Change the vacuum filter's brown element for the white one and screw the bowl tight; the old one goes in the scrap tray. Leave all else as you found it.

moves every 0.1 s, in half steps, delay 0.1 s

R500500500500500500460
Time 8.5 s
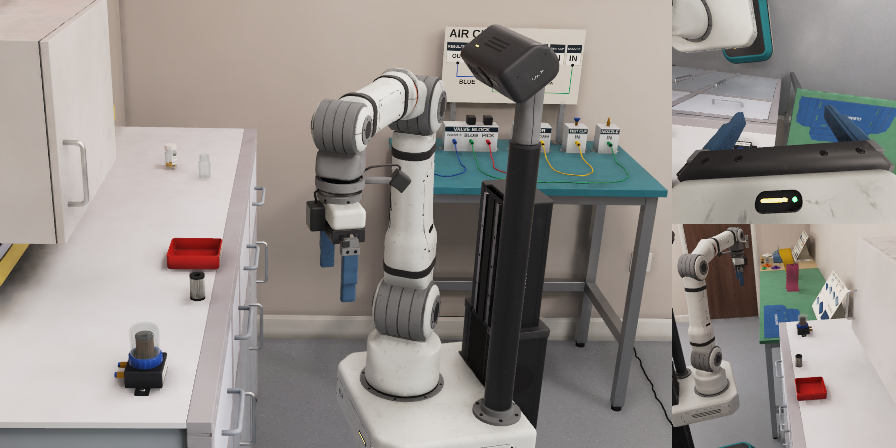C522 R505648560500600500524500403110e539601646

R489500504500512500500
R473500508500530500500
R448500519500550500500
R421500529500566500500
R402500535500576500500
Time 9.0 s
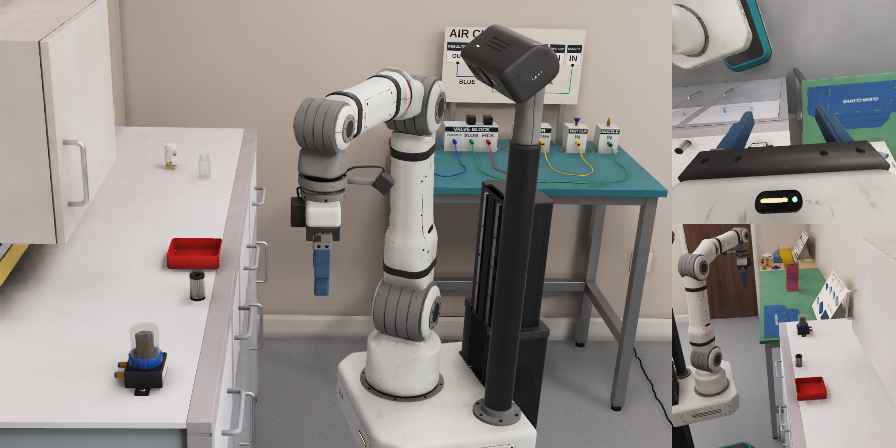C522 R497648563500600500496500400081e538601646

R395500535500582500500
R395504535500586500500
R395506537500588502500
R393510537501590502500
R393512537502590500500
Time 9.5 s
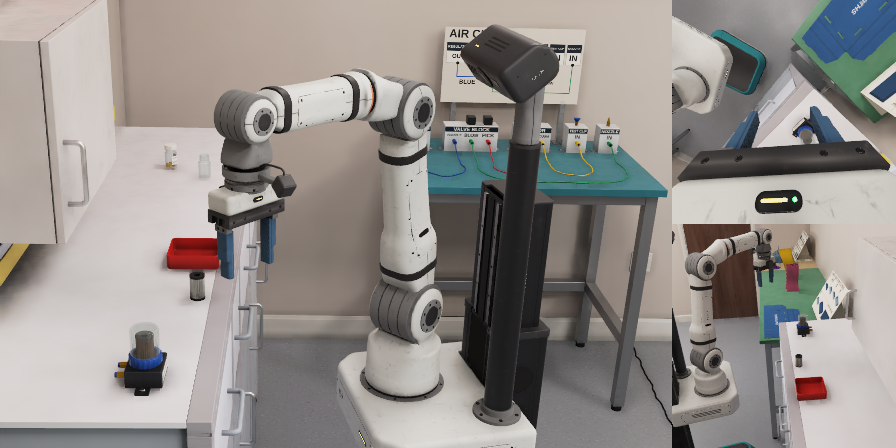C522 R469648573500600500426500433070e532602641

R395520535502588500500
R397526536500588502500
R400534534500586502500
R402542535502582500500
R409556530502578500500
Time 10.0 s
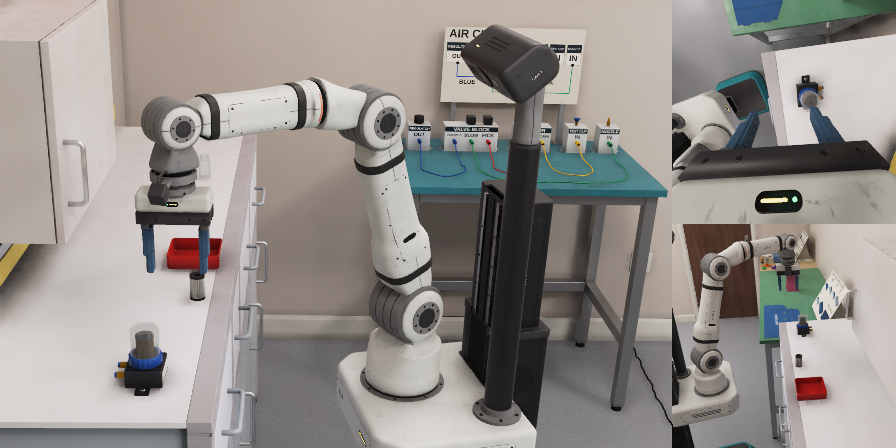C522 R438657583501600500401501516070e515606635

R422572527501572502500
R442576519500564502500
R464574512500554502500
R482560506500546500500
R493540503502538500500
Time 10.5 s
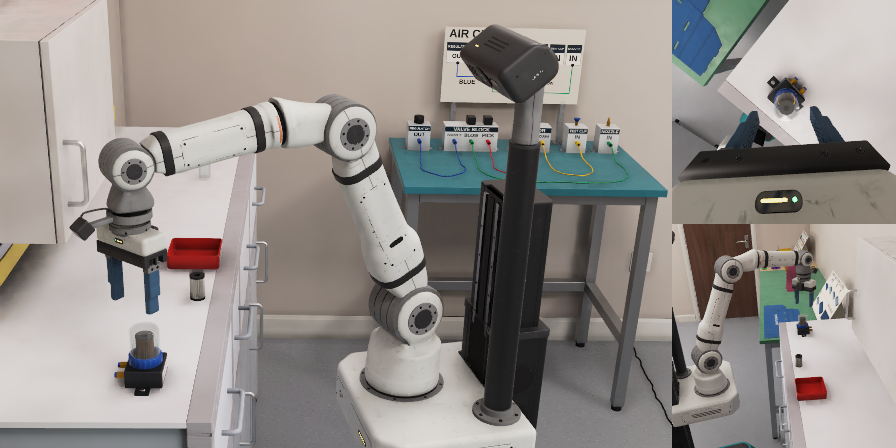C522 R425674588500600500423500564070e507609633

R498520500501524502500
R502506499500510502500
R502500500
hold
hold
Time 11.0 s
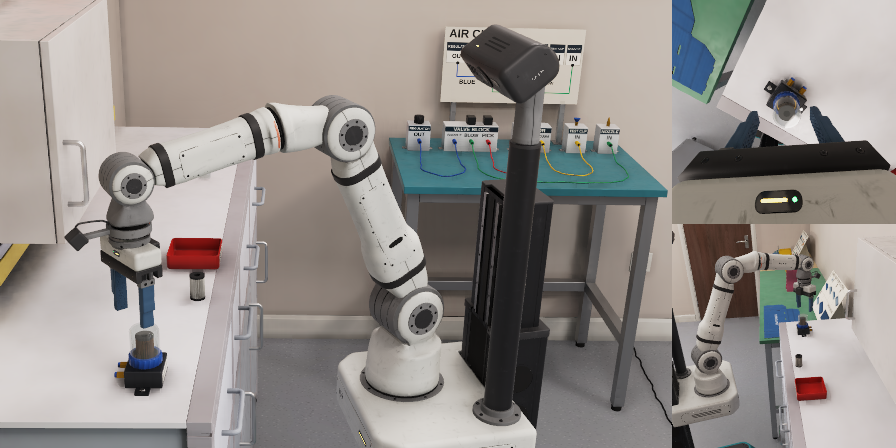C522 R424678588500600500434500575070e506609632

R505502505
R513504515500502500500
R516520520
R514546518500502500494
R508562510
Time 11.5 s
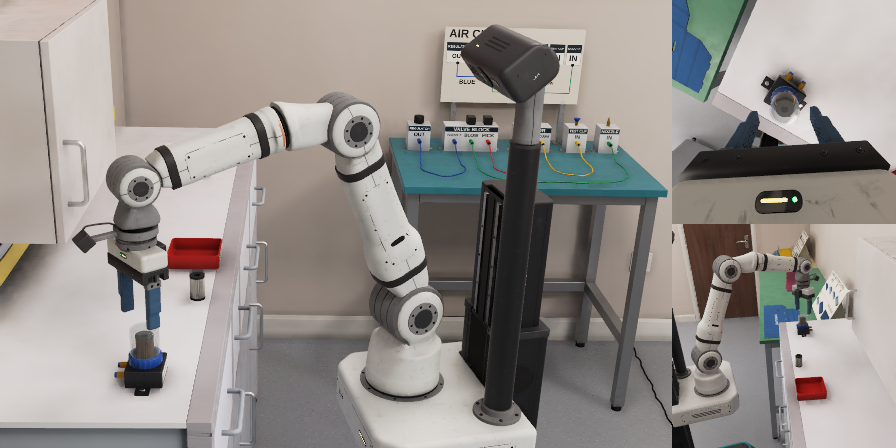C522 R427683592500600500435500576070e508608634

R503562505
R501550502
R500532500
R500516500
hold
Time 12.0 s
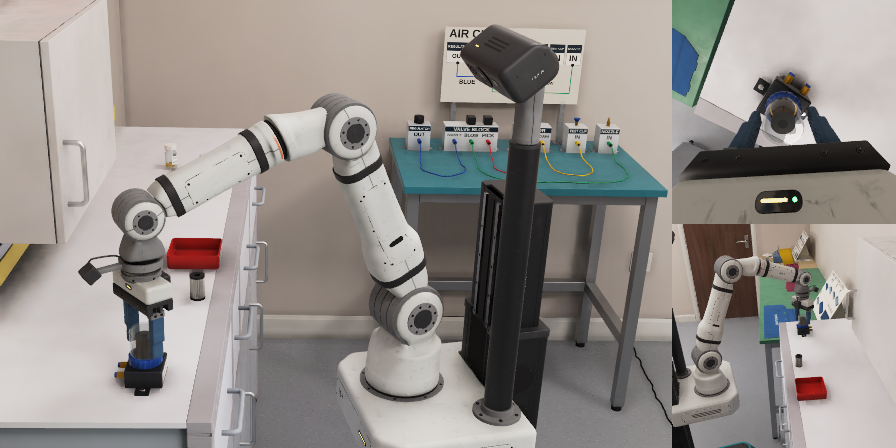C522 R428695592500600500435500576064e507609634

hold
R500500500500500500473
hold
hold
hold
hold
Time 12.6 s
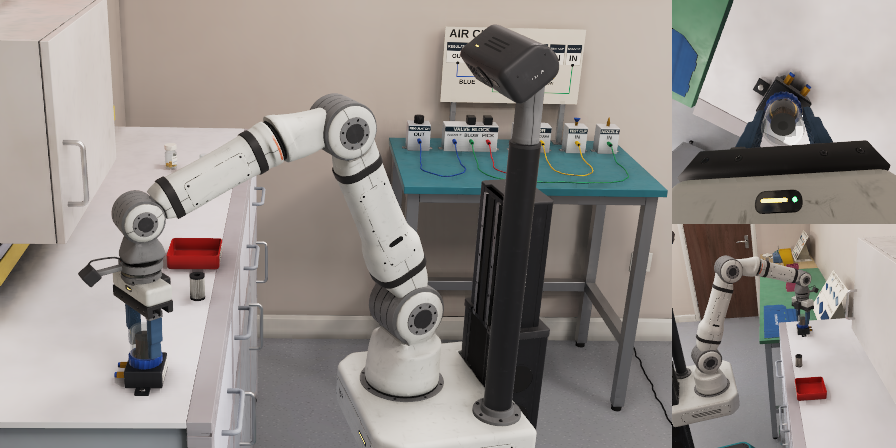C522 R428695592500600500435500576049e507609633

hold
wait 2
R500500502500454500500
R500500502500408500500
R500498502500390500500
R500498502500388500500
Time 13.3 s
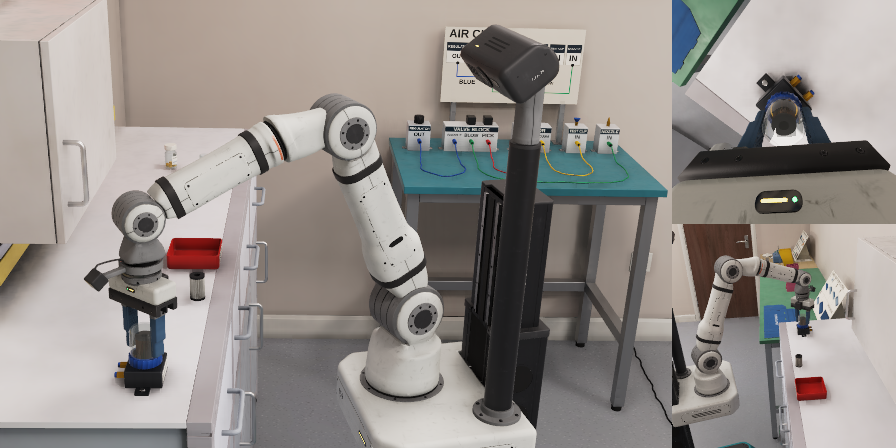C522 R428695592500600500414500551048e507609633

R500498502500388500500
R500498502500390502500
R500498502500390502500
R500498502500396502500
R500500502500436502500
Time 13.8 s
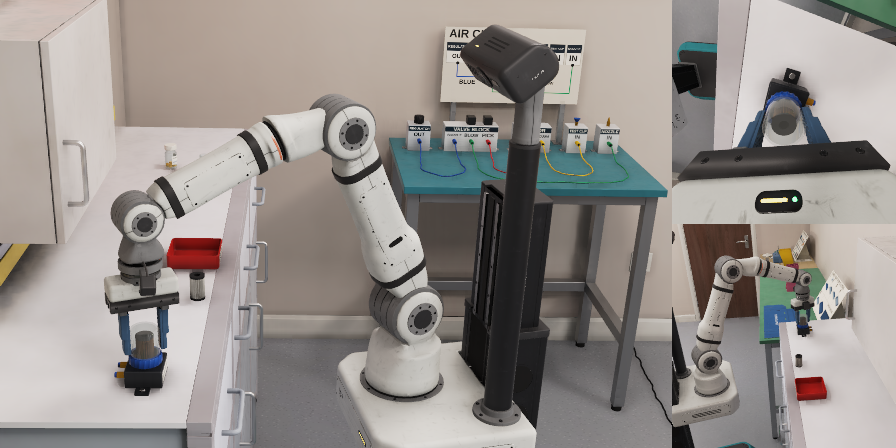C522 R428695592500600500418500443048e506609633

R500500502500478502500
hold
hold
R500500500500500500500
hold
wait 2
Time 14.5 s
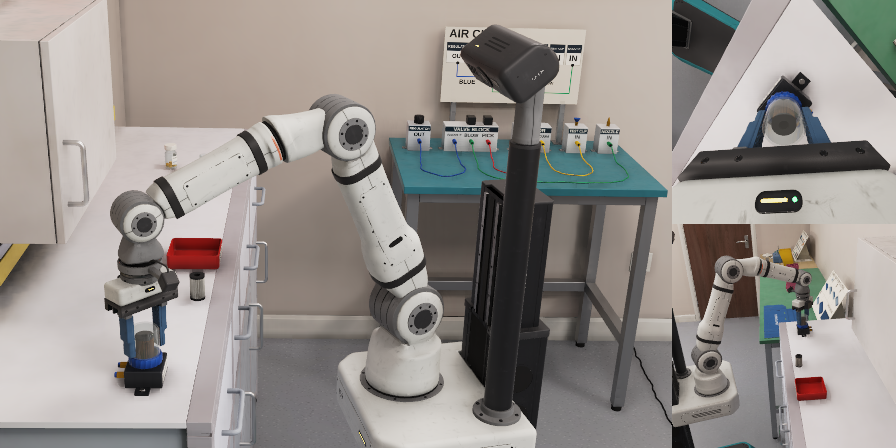C522 R428695592500600500430501428048e506609633

R500500500500500500514
R500500500500500500510
hold
hold
R500498500500504500500
R500498500500538502500
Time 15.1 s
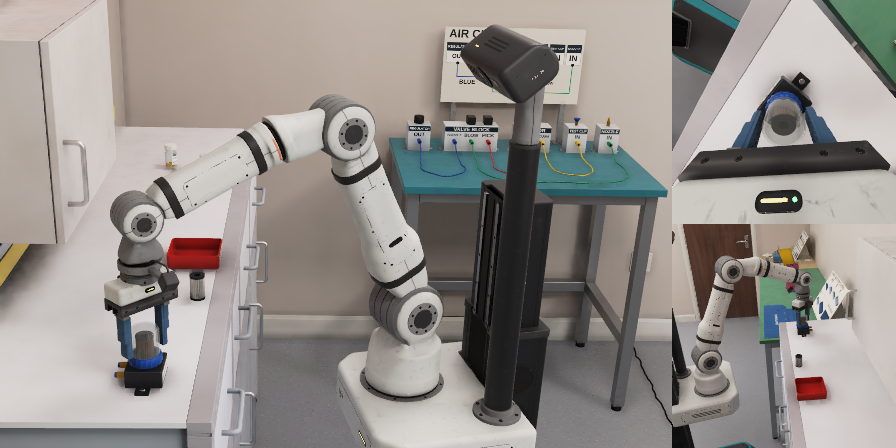C522 R428695592501600500430501428058e506609633

R500500500500582502500
R502500500500604500500
R500500500500608500500
R500500500500610500500
R500500500500610500500
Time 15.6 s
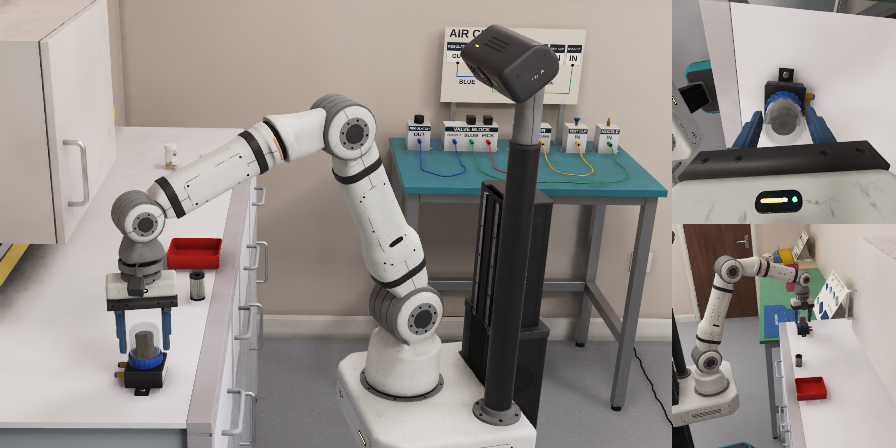C522 R427695592500600500400500501058e507609633

R500500500498610500500
R500500500500608500479
R500498500500574500500
R500500498500530500500
hold
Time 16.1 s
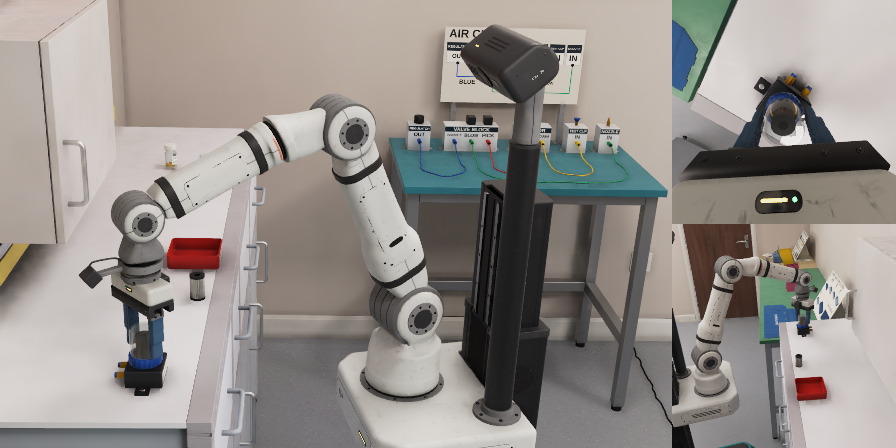C522 R427695592500600500433500574051e506609633

R500500500500496500500
R500500500500458500500
R500500500500412500500
R500500500500386500500
R500500502500382500500
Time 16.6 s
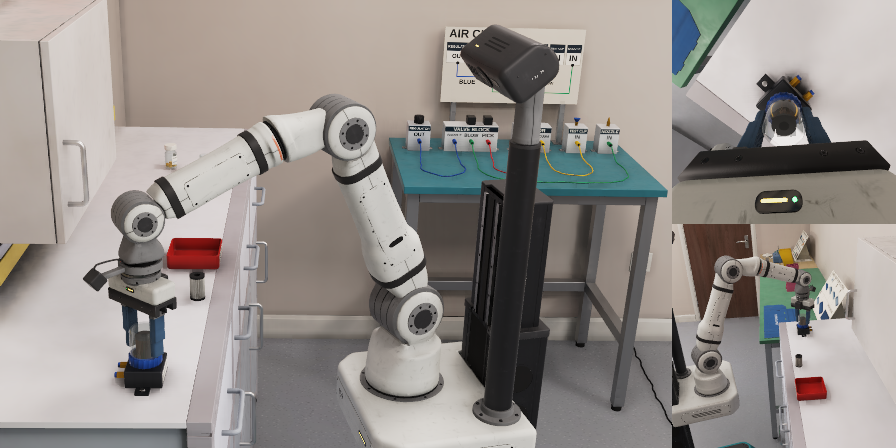C522 R428695592500600500409500542049e506609633

R500500502500382500500
R500500502500380502500
R500500502500380502500
R500500502500380502500
R500500502500380502500
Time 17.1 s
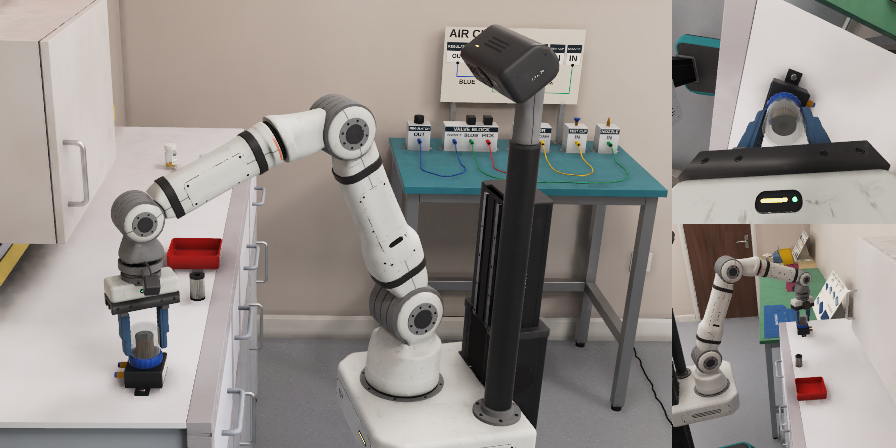C522 R428695592500600500416500445049e506609633

R500500500500382502500
R498500500500382502500
R498500500498380501500
R498500500498380501500
R498500500498380500500
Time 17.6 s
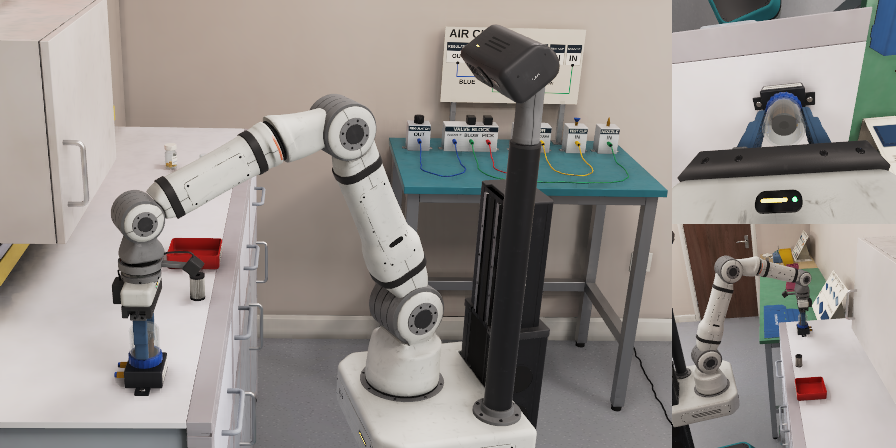C522 R428695592500600501513501401049e506609633

R498500500498380500500
R498500500498380500500
R500500500498382500500
R500500500498382500500
R500500500498380500500
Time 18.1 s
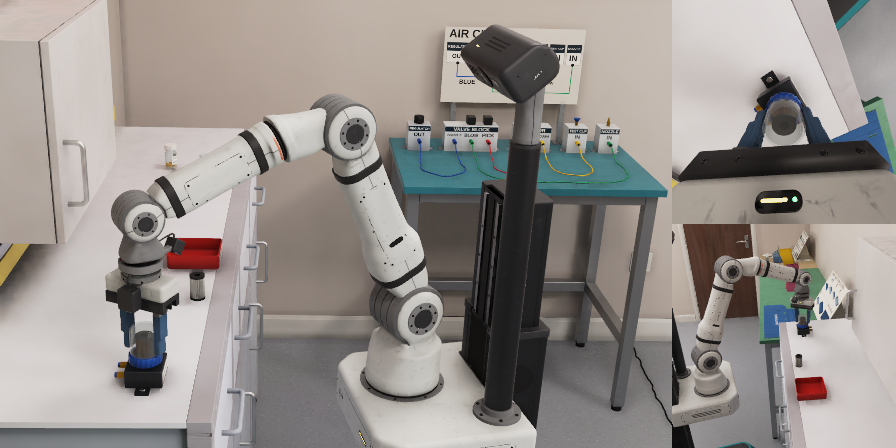C522 R428694592500600501595500468049e507609633

R500500500498380500500
R500500500500380500500
R500500500500380500500
R500500500500382500500
R500500500500382500500
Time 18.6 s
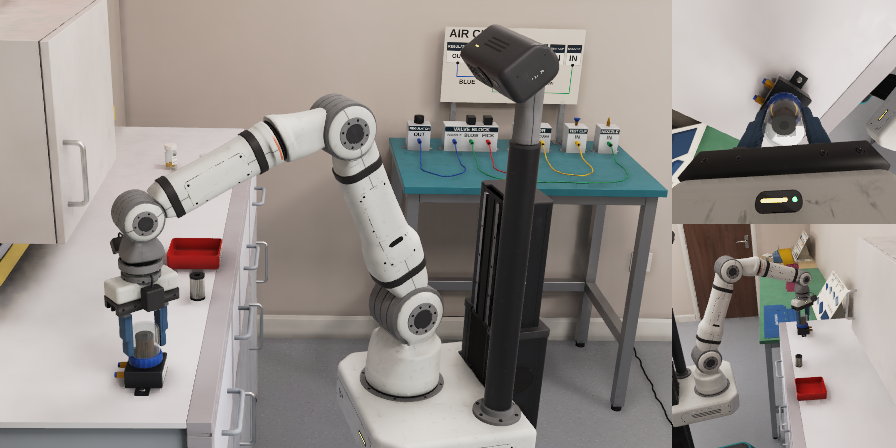C522 R428694592500600500570500572049e507609633

R500500500500380500500
R500498500500384500500
R500500500500420500500
R500500500500468500500
R500500500500494500500
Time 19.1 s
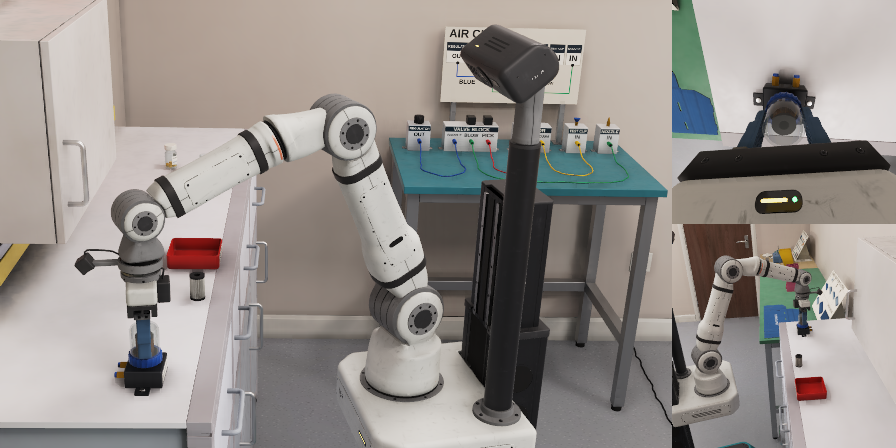C522 R428694592500600500475500597049e506609633

hold
R500500500500500500515
R500500500500500500509
hold
hold
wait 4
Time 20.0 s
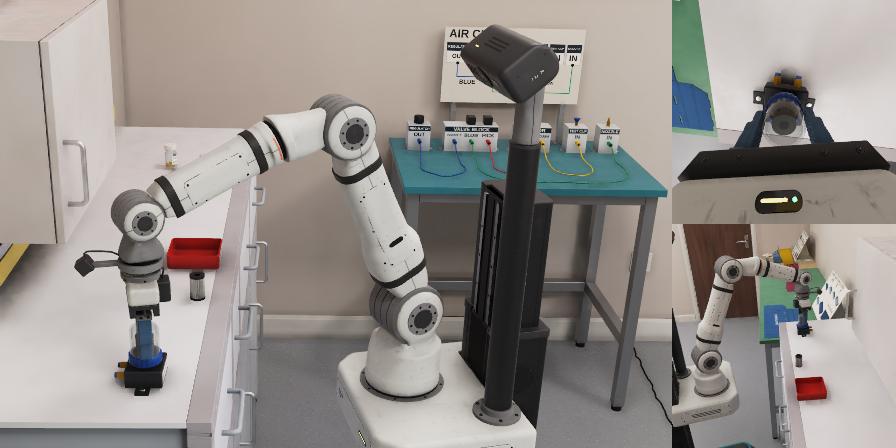C522 R427694592500600500475500597058e506609633

R500498500500504500500
R500498500500540500500
R500500500500586500500
R502500500500612500500
R502500500500620500500
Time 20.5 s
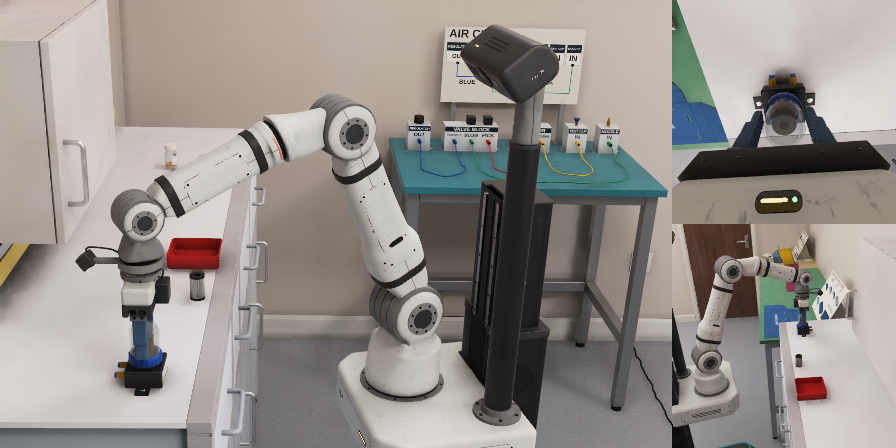C522 R427694592500600500506500600058e506609633

R500500500500620500500
R500500500500618500500
R500500500500618498500
R500498500500620498500
R500500500500620500500
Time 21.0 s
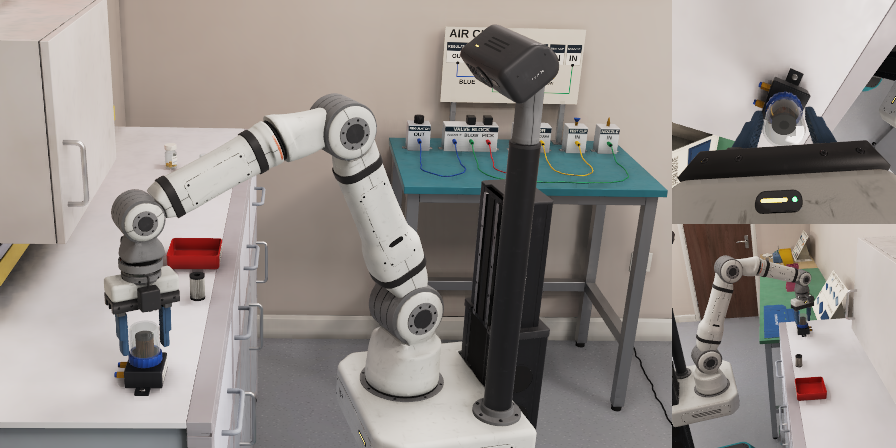C522 R428694592500600500592500538058e507609633

R500500500500620500500
R500498500500620500500
R500500500500618500500
R500500500500618500500
R502500500500620500500
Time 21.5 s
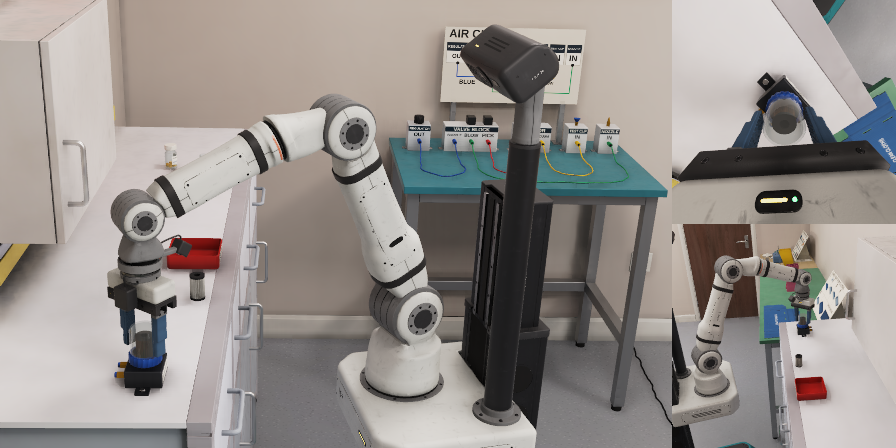C522 R428694592500600500567500425058e507609633

R500500500500620500500
R500500500498618500500
R500500500498618500500
R500498502500620500500
R500498500500620498500
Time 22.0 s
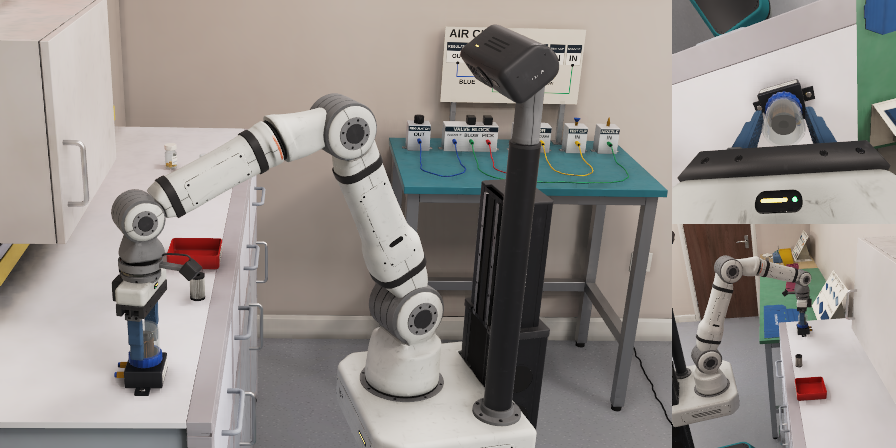C522 R428694592500600500472500404058e507609633

R500500500500618500500
R500500500500618500500
R502500500500620500500
R500500500500620500500
R500500500500620500500
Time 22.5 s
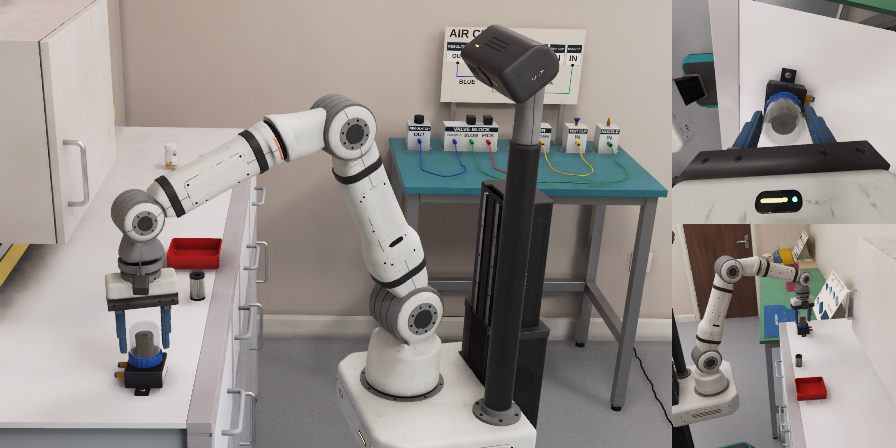C522 R428694592500600500400500495058e506609633

R500498500500618500500
R500500500500616500479
R500500500500580500500
R500500500500532500500
hold
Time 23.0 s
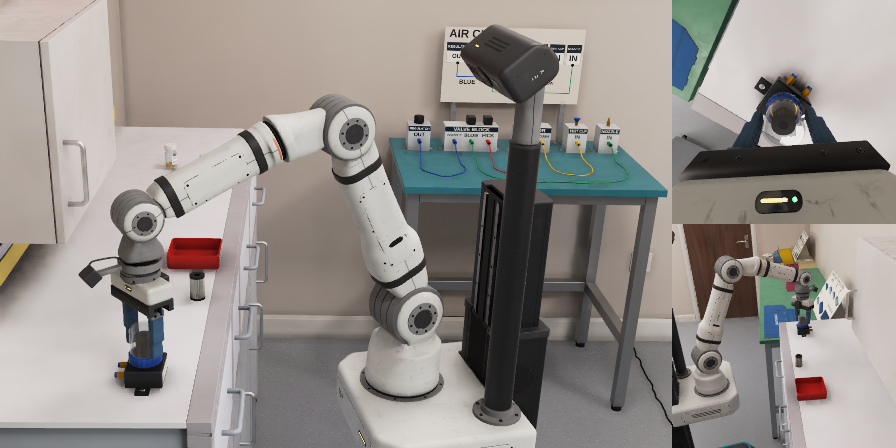C522 R427694592500600500435500576050e506609633

hold
hold
R500498500500496500500
R500498500500460500500
R500498500500412500500
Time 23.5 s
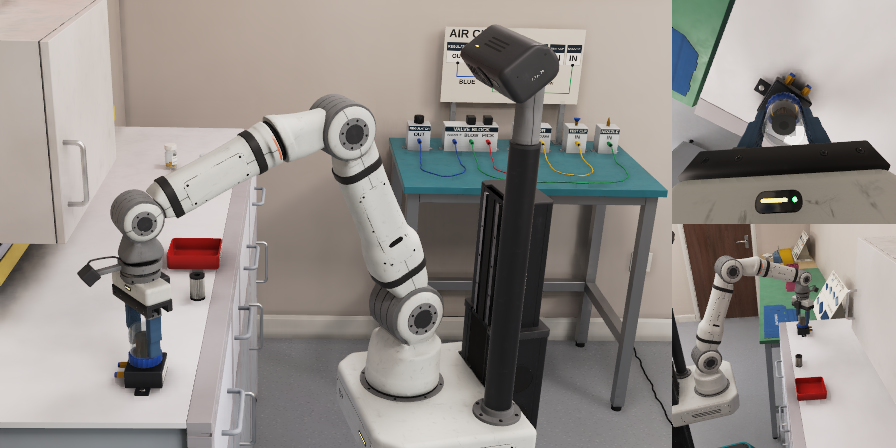C522 R428694592500600500434500575049e506609633

R500498500500386500500
R500498502500382500500
R500498502500382500500
R500498502500380500500
R500498502498380500500
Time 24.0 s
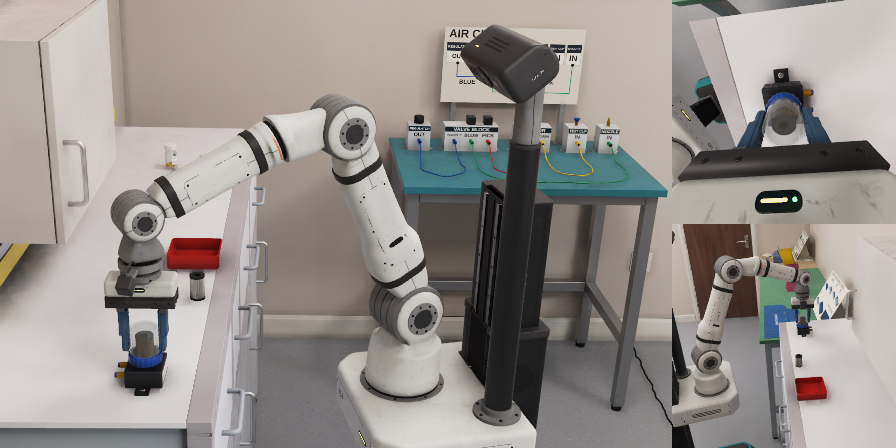C522 R428694592500600500401500488049e506609633

R500498502498380500500
R500498502498380500500
R500498502498382500500
R498498500498382500500
R498498500498380500500
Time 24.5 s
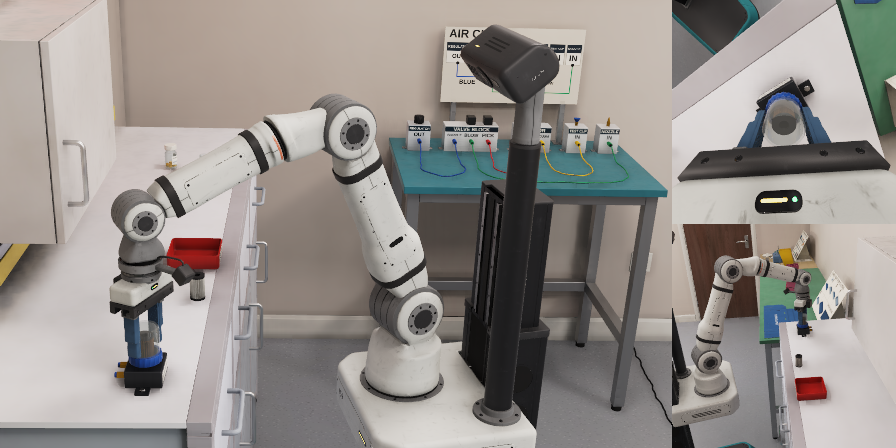C522 R428694592500600500479500402049e507609633

R498498500498380500500
R498498500498380500500
R498498500498380500500
R498498500498382500500
R498498500498382500500
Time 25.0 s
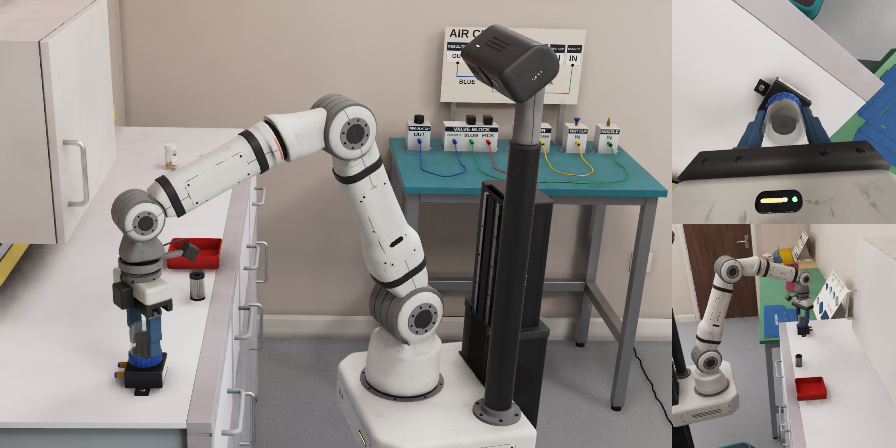C522 R428694592500600500579500439049e507609633

R500498500498380500500
R500498500500380500500
R500498500500380500500
R500498500500380500500
R500498500500382500500
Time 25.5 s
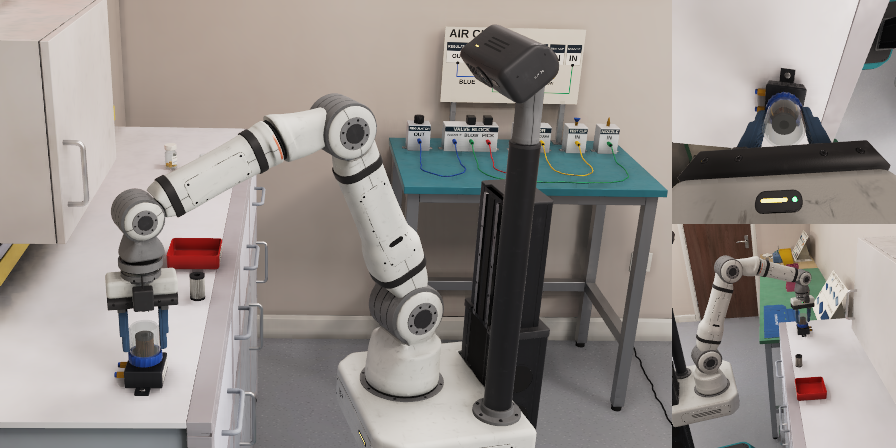C522 R428694592500600500589500545049e507609633

R500498500500382500500
R500498500500380500500
R500498500500380500500
R500498500500384500500
R500498500500420500500
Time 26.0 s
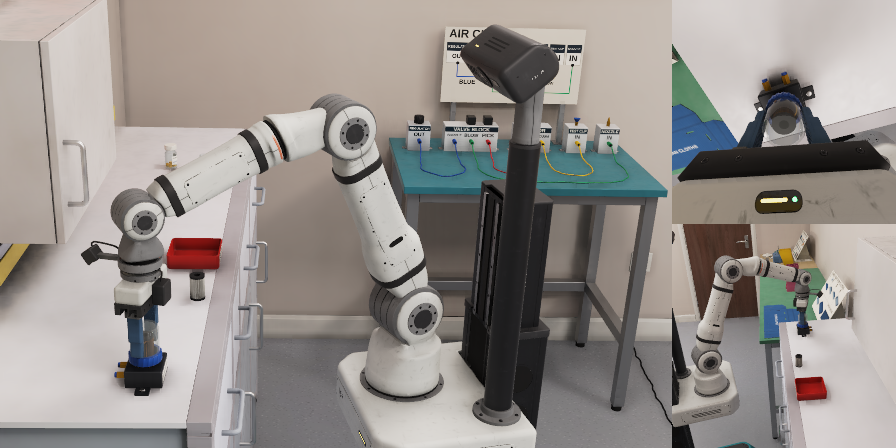C522 R427694592500600500499500600049e507609633

R500498500500468500500
hold
hold
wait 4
R500496500500500500514
R500496500500500500509
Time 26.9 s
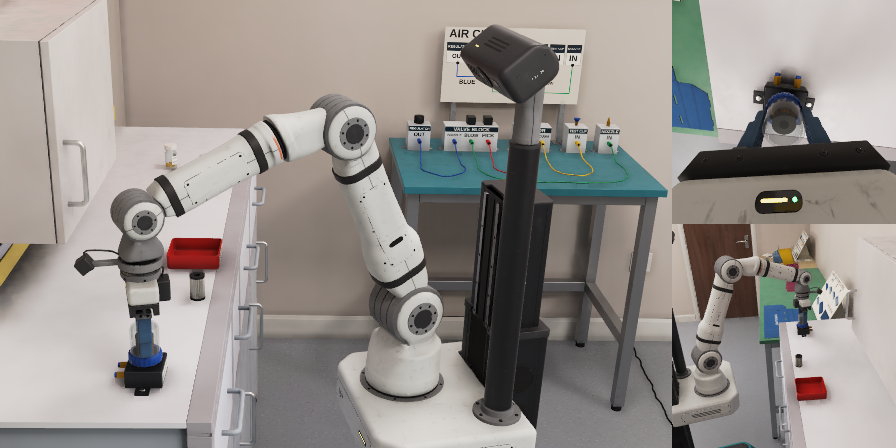C522 R428694592500600500475500597049e507609633

hold
hold
hold
hold
R502500500500518500500
R502500500500564500500
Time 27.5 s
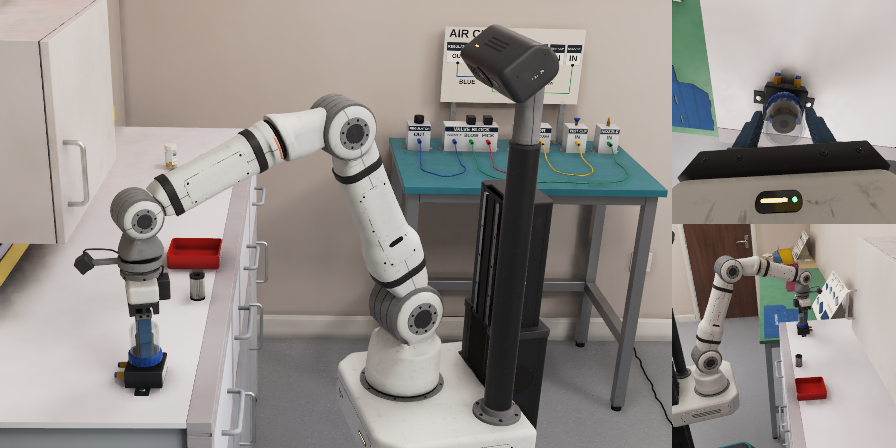C522 R427693592500600500475500597058e507609633

R500500500500602500500
R500500500500618500500
R500500500500620500500
R500500500500620500500
R500500500500618500500
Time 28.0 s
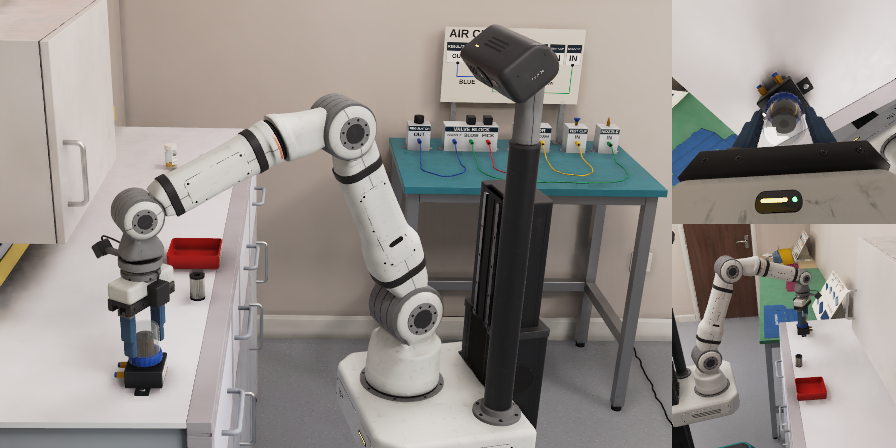C522 R428694592500600500558500581058e507609633

R500500500500618500500
R500498500500620500500
R500498500500620500500
R500500500499618498500
R500500500499618498500
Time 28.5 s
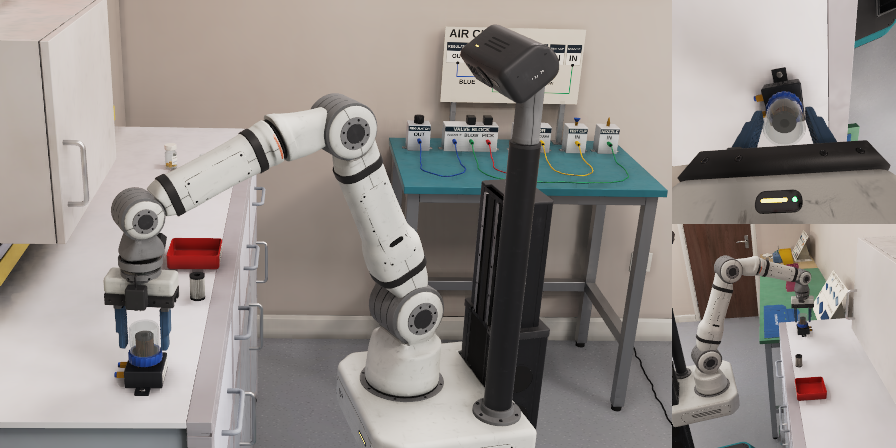C522 R427693592500600500598500483058e507609633

R500500502500620500500
R501500502502620500500
R502500500500620500500
R500500500500618500500
R500498500500618500500
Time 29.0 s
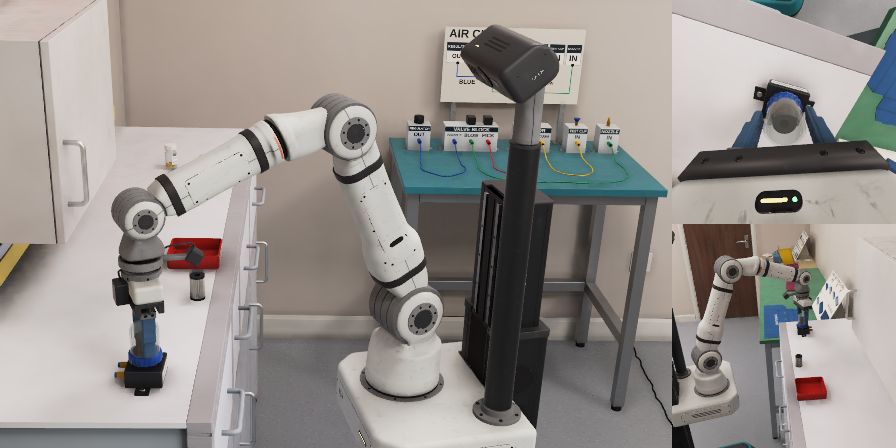C522 R428694592500600500527500404058e507609634

R500498500498620500500
R500500500498620500500
R500500500500620498500
R500500500500618498500
R500500500500618500500
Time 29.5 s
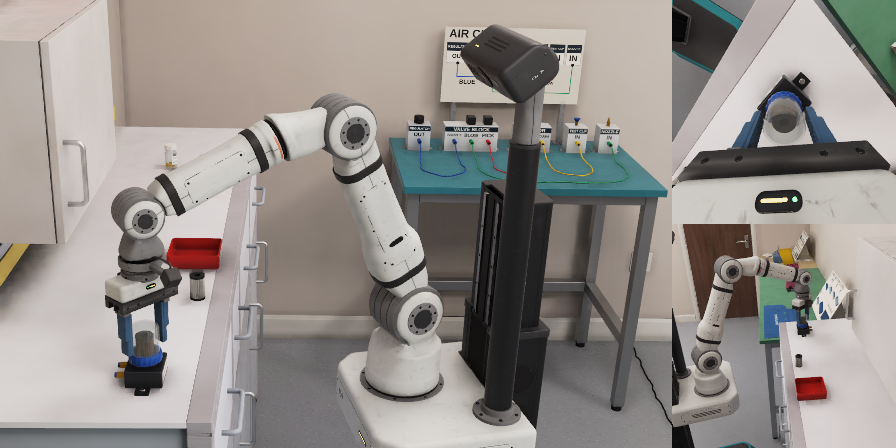C522 R427694592500600500418500442058e506609633

R500500500500620500500
R500498500500620500500
R500500500500618500500
R502500500500618500500
R502500500500602500479
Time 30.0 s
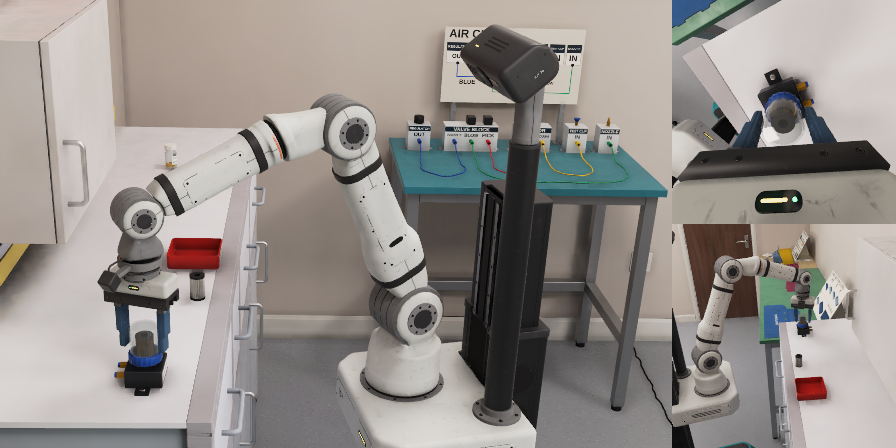C522 R428694592500600500412500548058e507609633

R500498500500556500500
hold
hold
R498498500500480500500
R498498500500436500500
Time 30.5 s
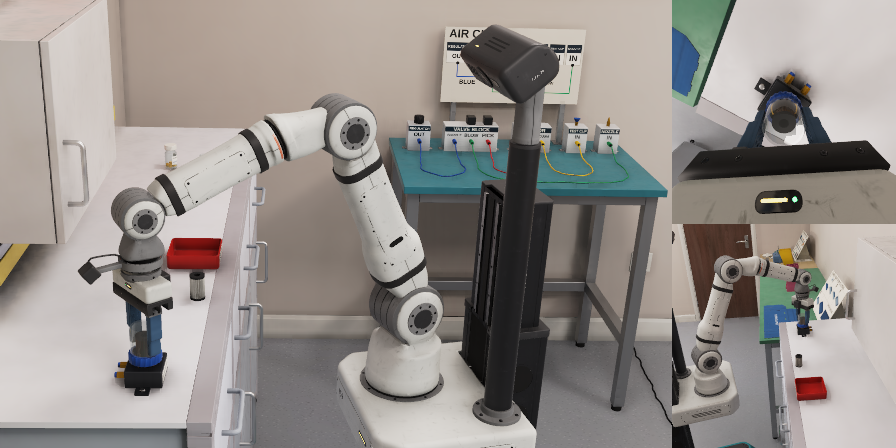C522 R428694592500600500435500576049e507609634

R498498500500396502500
R500496500500382502500
R500496500500380502500
R500496500500380502500
R500494500500380502500
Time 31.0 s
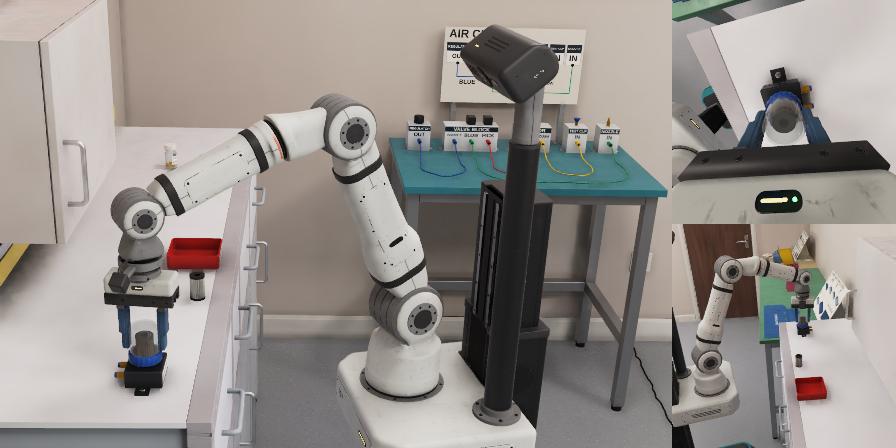C522 R428694592500600500401500487049e507609633

R500494500500380502500
R500494500500380502500
R500494500498382501500
R500492500498382501500
R500492500498380501500
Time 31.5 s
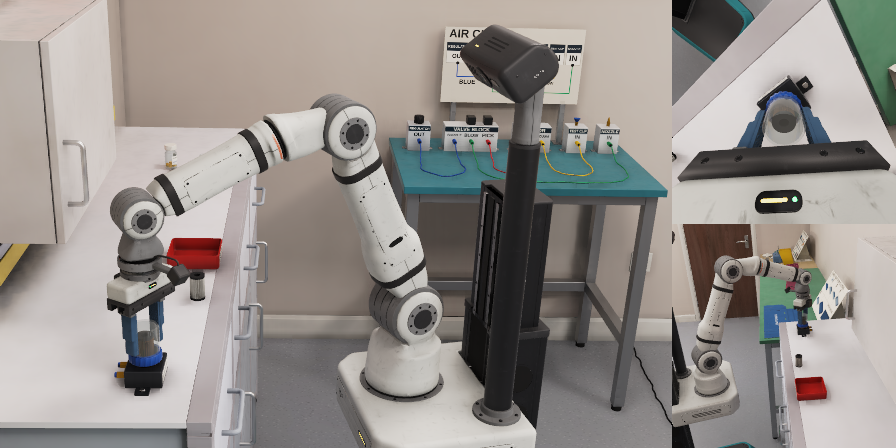C522 R428693592500600501458501409049e507609633

R500492500498380501500
R500494500498380500500
R500494500498380500500
R500492500498382500500
R500492500498382500500
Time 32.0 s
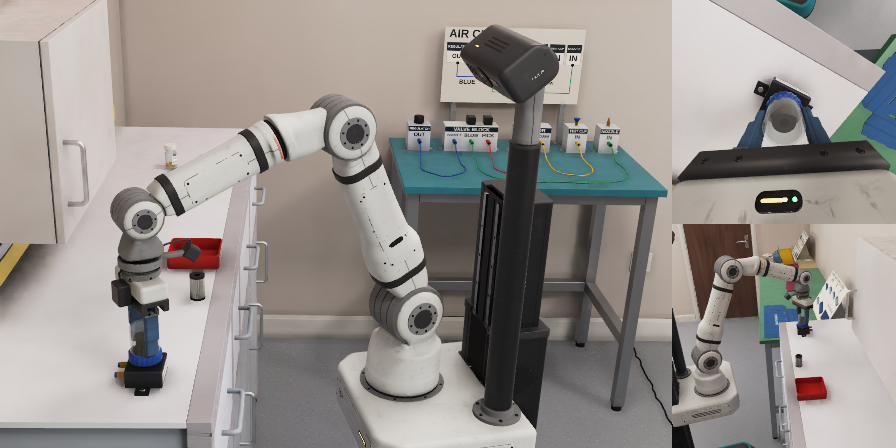C522 R428693592500600501572501430049e507609633

R500494502498380500500
R500494502498380500500
R500492502498380500500
R500492502500380500500
R500494502500382500500
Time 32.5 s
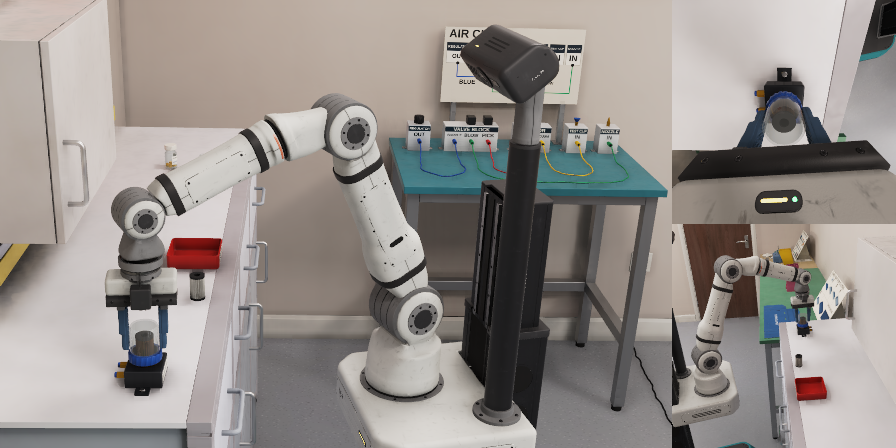C522 R428693592500600500594500535049e507609634

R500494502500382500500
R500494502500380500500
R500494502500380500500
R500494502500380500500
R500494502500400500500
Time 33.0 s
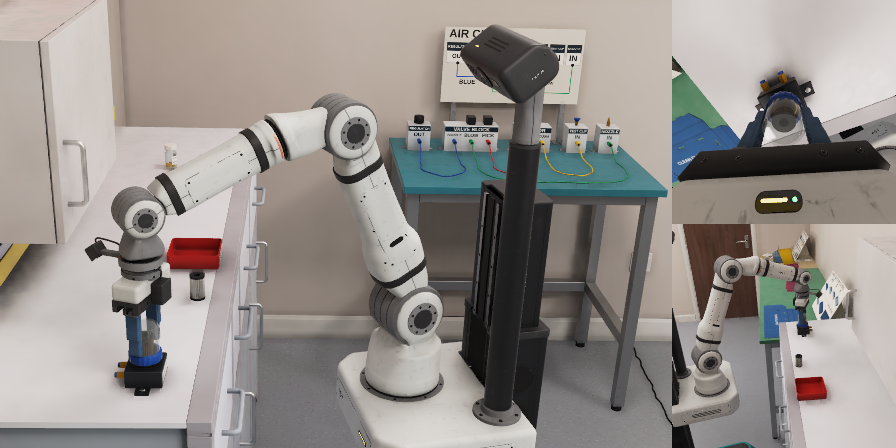C522 R428693592500600500521500598049e507608634

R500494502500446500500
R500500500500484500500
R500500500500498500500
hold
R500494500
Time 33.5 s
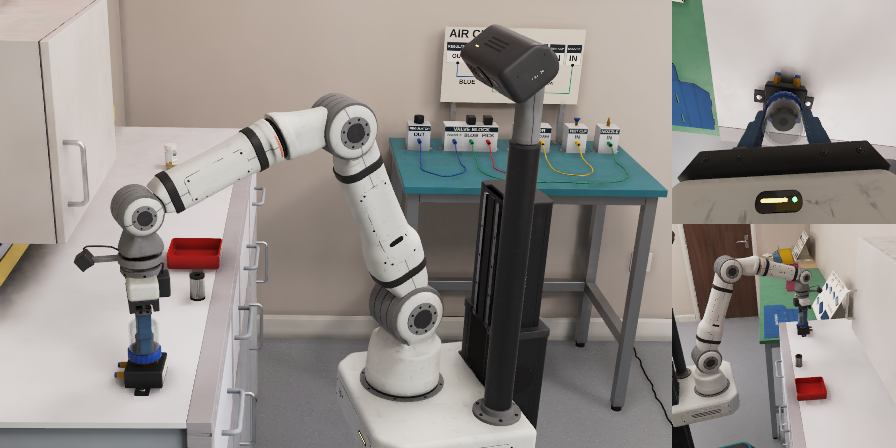C522 R427692592500600500475500597049e507608634

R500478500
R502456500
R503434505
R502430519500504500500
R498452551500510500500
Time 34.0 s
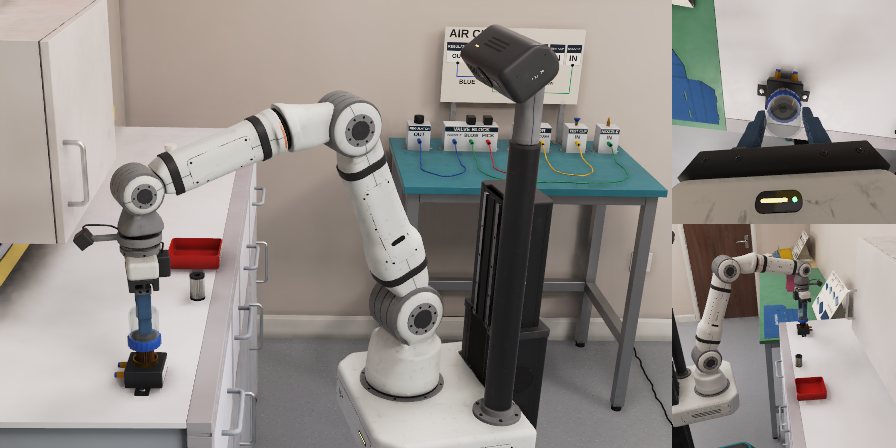C522 R428680594500600500476500597049e510607636

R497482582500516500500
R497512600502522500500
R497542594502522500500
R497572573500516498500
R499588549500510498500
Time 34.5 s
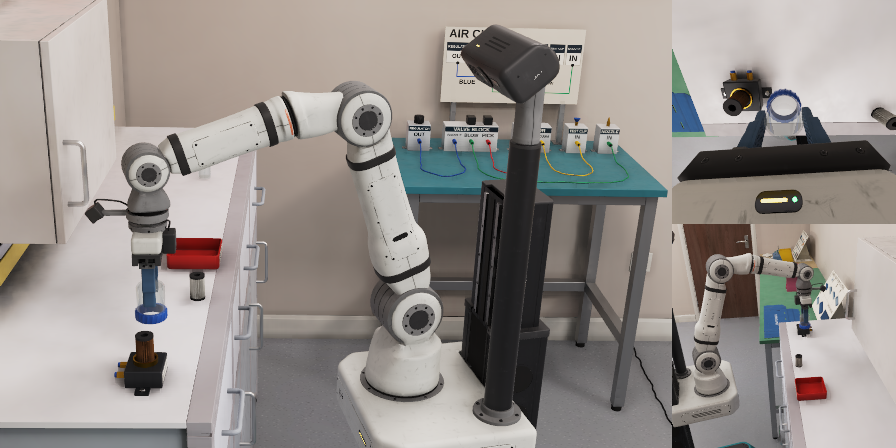C522 R427684615500600500491500600048e514605642

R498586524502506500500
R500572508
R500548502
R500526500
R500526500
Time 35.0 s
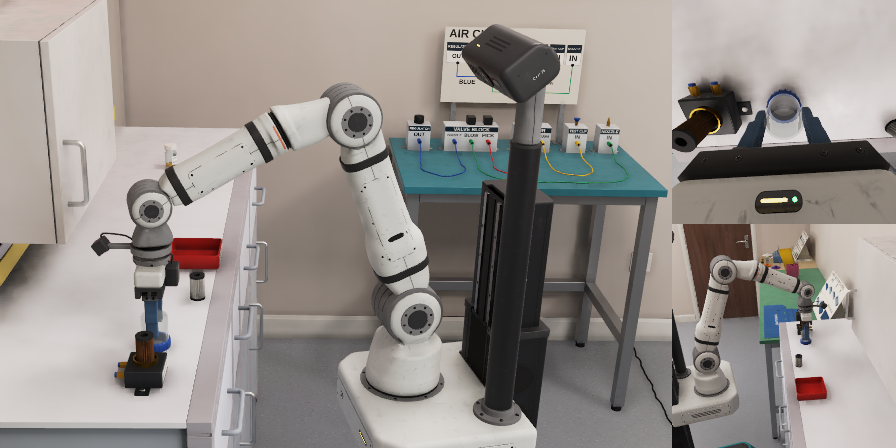C522 R427700620500600500495500600049e510606643

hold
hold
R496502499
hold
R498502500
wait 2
